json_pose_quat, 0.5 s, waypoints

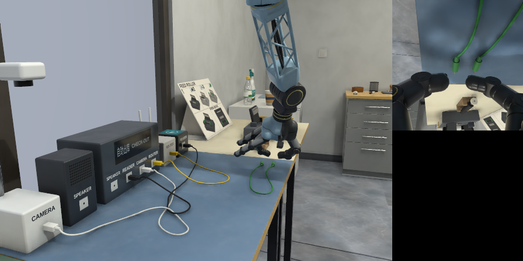R 457 -489 41, 6 -48 -87, 99 -10 12, 23, tips 0 -24 158, 30 125 157, 0 22 160, -30 123 159. Camera 603 678 382, 11 -97 -21, -99 -11 -1
{"arm": {"position": [0.457, -0.489, 0.041], "rotation": [0.207, 0.726, 0.640, -0.142], "gripper": 0.023, "thumb": [0.000, -0.024, 0.158], "index": [0.030, 0.125, 0.157], "middle": [0.000, 0.022, 0.160], "ring": [-0.030, 0.123, 0.159]}}

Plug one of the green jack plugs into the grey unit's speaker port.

{"arm": {"position": [0.458, -0.489, 0.037], "rotation": [0.199, 0.719, 0.652, -0.138], "gripper": 0.015, "thumb": [0.000, -0.021, 0.157], "index": [0.030, 0.123, 0.158], "middle": [0.000, 0.017, 0.158], "ring": [-0.030, 0.124, 0.158]}}
